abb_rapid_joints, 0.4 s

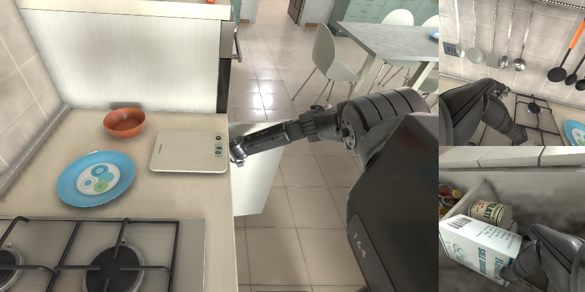R joints -22 53 -6 68 -25 22 0, 381 -539 157, 64 -47 -61, 49 86 -14, 44, tips 13 8 106, 20 65 105, 4 65 105, -10 61 102, -24 65 92. L joints 81 52 -71 132 42 -71 127, 513 68 617, 35 -71 -61, -90 -44 0, 81, tips 13 10 103, 18 -89 104, 3 -89 105, -11 -90 102, -24 -88 86. Torso joints 730. Camera 346 75 883, -5 -72 -69, -100 1 6
T_ROB_R: MoveAbsJ [-21.9,52.6,-6.4,68.4,-25.3,22.0,-0.4], vmax, fine, tool0;
T_ROB_R: g_MoveTo 44.1;
T_ROB_R: Set_thumb [12.8,8.3,106.2];
T_ROB_R: Set_index [19.7,65.1,105.4];
T_ROB_R: Set_middle [4.3,64.9,105.4];
T_ROB_R: Set_ring [-10.4,61.2,102.3];
T_ROB_R: Set_little [-23.5,64.7,91.8];
T_ROB_L: MoveAbsJ [81.5,51.7,-70.6,132.0,41.7,-71.2,127.5], vmax, fine, tool0;
T_ROB_L: g_MoveTo 80.6;
T_ROB_L: Set_thumb [12.6,10.3,103.3];
T_ROB_L: Set_index [17.8,-89.0,104.3];
T_ROB_L: Set_middle [3.3,-89.5,105.3];
T_ROB_L: Set_ring [-10.6,-90.1,102.1];
T_ROB_L: Set_little [-23.6,-87.9,85.7];
Set_torso [730.2];

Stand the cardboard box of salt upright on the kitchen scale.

T_ROB_R: MoveAbsJ [-25.4,53.0,-4.4,69.3,-25.4,26.9,-3.1], vmax, fine, tool0;
T_ROB_R: g_MoveTo 28.9;
T_ROB_R: Set_thumb [9.2,43.5,98.4];
T_ROB_R: Set_index [16.7,42.3,98.8];
T_ROB_R: Set_middle [3.4,50.7,100.5];
T_ROB_R: Set_ring [-10.1,60.2,102.2];
T_ROB_R: Set_little [-23.5,64.6,91.8];
T_ROB_L: MoveAbsJ [81.4,51.9,-70.5,132.2,41.7,-71.1,127.5], vmax, fine, tool0;
